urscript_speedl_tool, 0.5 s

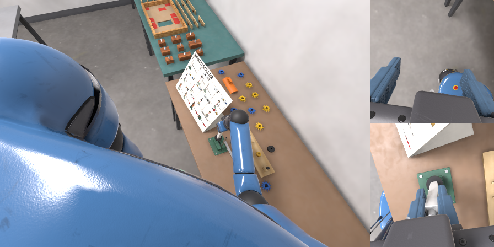R 198 795 371, -8 97 24, 95 0 31, 19. L -365 690 333, 8 91 41, 98 0 -19, 94. Base. Camera 1747, 0 89 45, 100 0 0

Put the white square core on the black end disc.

speedl(in_tool([-0.002, 0.000, 0.007, 0.00, 0.00, 0.00]), a=5) # right
rq_move(145) # right
speedl(in_tool([0.000, 0.000, 0.000, 0.00, 0.00, 0.00]), a=5) # left
rq_move(0) # left
set_base([0.000, 0.000, 0.000])
